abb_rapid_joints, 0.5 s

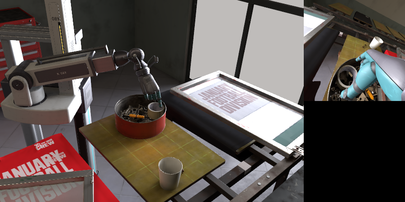R joints -95 103 77 -23 -79 70, 49 643 133, -20 16 -97, 86 50 -10, 65, tips 15 -10 122, 16 103 119, 6 36 87, -9 31 78, -19 32 70. Torso joints 674. Camera 1261 740 896, -84 -8 -54, -11 99 2
MoveAbsJ [-94.9,103.1,77.0,-23.4,-78.7,69.8], vmax, fine, tool0;
g_MoveTo 64.9;
Set_thumb [15.0,-10.0,122.0];
Set_index [15.7,103.2,118.6];
Set_middle [6.0,36.5,86.6];
Set_ring [-8.7,31.3,78.2];
Set_little [-18.5,32.5,70.4];
Set_torso [674.2];

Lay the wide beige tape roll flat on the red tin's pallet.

MoveAbsJ [-95.1,102.9,77.7,-23.0,-78.4,70.2], vmax, fine, tool0;
Set_thumb [14.8,-9.7,122.0];
Set_index [15.7,103.3,118.7];
Set_middle [6.2,36.2,87.5];
Set_ring [-8.8,31.2,77.8];
Set_little [-18.0,32.3,71.1];
